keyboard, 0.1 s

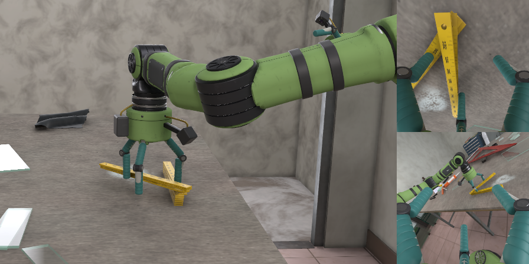R 237 132 1431, -79 7 -60, -60 8 80, 102. L -80 359 1183, 0 100 0, -20 0 -98, 102. Camera 381, 1 21 98, 100 -4 0

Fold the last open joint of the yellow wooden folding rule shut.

L> a1 w5 e4
